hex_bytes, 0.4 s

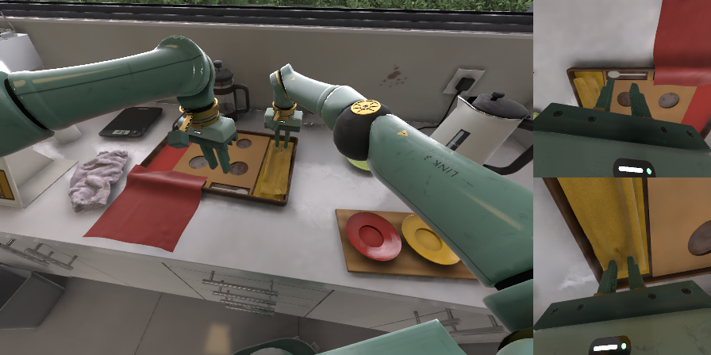R 53 426 542, 1 100 5, -98 0 21, 19. L -112 324 330, 8 100 -4, -89 9 45, 28. Base. Head -12 48. Camera 456, 0 74 67, 100 0 0

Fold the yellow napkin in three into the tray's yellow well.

8097F4862800800800DB37FE7FE7FB801800810BED800800800800800
